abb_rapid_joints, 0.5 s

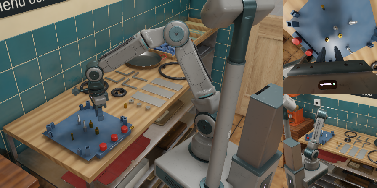R joints -6 26 41 102 -20 59 -17, 440 301 103, 0 0 -100, 96 -30 0, 29. Torso joints 456. Base. Camera -450 825 845, 64 -56 -53, -66 -76 0
MoveAbsJ [-6.4,26.0,41.5,102.4,-19.9,59.2,-17.4], vmax, fine, tool0;
g_MoveTo 29.1;
Set_torso [456.3];
Set_base [0.0,0.0,0.0];

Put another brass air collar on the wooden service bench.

MoveAbsJ [-9.3,27.2,41.3,101.3,-20.5,59.3,-14.9], vmax, fine, tool0;
Set_base [0.0,0.1,0.0];
